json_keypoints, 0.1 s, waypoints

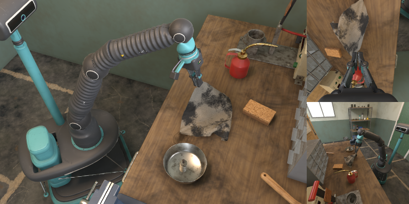R 527 -318 973, 23 -18 -96, -48 83 -27, 2. Camera 135 -962 1804, 19 59 -78, 93 -37 -5
{"arm": {"points": [499.3, -296.0, 1087.9, 531.9, -327.0, 976.1, 521.4, -308.9, 970.1]}}

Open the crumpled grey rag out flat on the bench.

{"arm": {"points": [501.2, -248.0, 1056.7, 523.5, -287.4, 945.2, 515.2, -270.2, 939.2]}}
